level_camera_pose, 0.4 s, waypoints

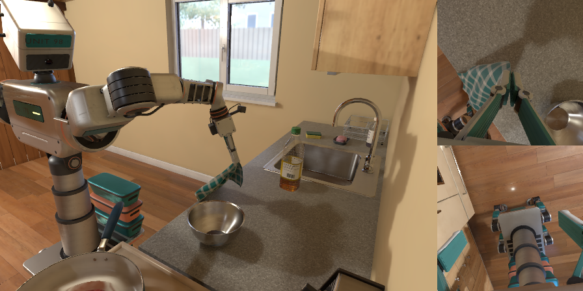R -844 356 710, 0 100 0, -84 0 54, 144. L 67 400 926, 33 94 7, 22 0 -98, 2. Camera 1499, 0 35 94, 100 -1 0
R289589427500600500416500554144 L517600481533594507522500402002

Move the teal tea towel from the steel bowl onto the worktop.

L548619460548588498521486403000
